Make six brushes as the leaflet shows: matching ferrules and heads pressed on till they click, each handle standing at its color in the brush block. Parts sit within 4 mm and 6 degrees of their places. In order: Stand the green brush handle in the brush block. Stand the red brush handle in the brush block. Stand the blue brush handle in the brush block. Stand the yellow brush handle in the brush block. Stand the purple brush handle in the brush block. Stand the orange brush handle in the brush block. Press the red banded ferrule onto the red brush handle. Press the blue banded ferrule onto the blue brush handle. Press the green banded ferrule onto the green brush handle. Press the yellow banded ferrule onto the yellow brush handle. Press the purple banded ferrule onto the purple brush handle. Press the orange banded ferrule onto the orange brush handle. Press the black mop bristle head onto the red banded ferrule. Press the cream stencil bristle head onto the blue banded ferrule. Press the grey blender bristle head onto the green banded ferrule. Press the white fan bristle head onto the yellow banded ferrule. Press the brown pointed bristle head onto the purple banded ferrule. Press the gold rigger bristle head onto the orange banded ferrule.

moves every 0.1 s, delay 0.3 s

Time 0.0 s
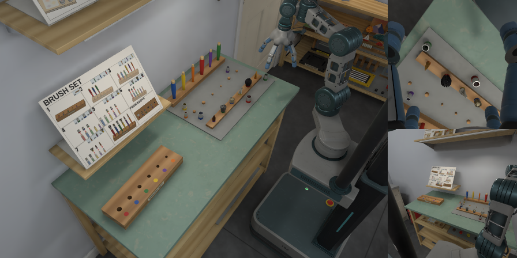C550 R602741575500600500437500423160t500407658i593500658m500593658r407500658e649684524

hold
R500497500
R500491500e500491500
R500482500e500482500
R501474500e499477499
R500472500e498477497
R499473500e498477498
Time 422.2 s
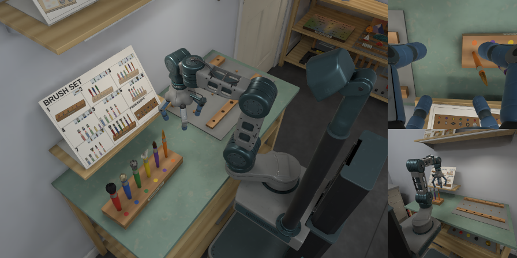C550 R492726465500600502402501482100t500441657i560500658m500560657r441500658e551667424

R523499510499500499500e477497487
R516501507e479498485
R512502507e487499480
R510501506e495500480
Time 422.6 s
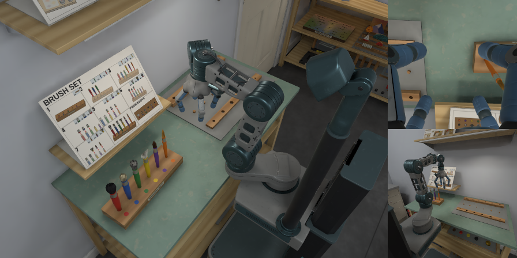C550 R506722472499600501402499482100t500440657i560500658m500560657r441500658e548666419

R508500503
R504500501e502501491
hold
hold
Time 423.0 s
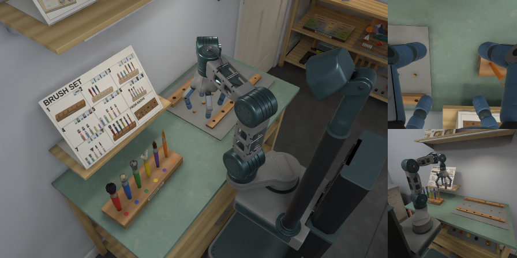C550 R511721474500600500402500482100t500440657i560500658m500560657r440500658e545666413

hold
hold
hold
hold
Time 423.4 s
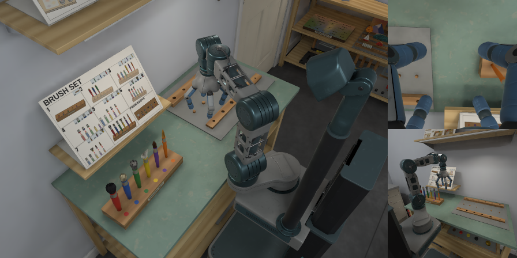C550 R512721474500600500402500482100t500440657i560500658m500560657r440500658e546666411

R500500500500500500500
hold
hold
hold
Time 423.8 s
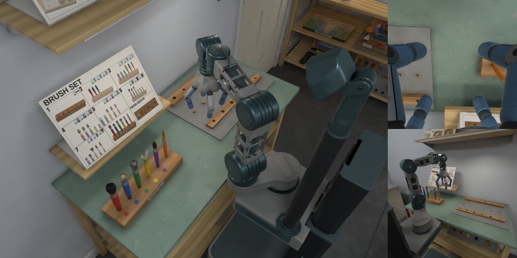C550 R512721474500600500402500482100t500440657i560500658m500560657r440500658e546666411

hold
hold
hold
hold
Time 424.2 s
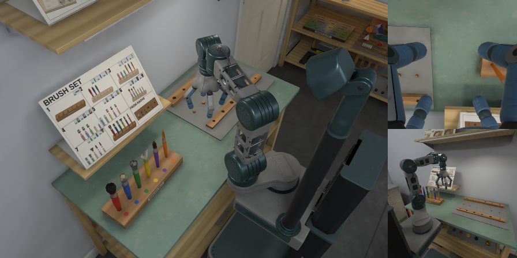C550 R512721474500600500402500482100t500440657i560500658m500560657r440500658e546666411

done
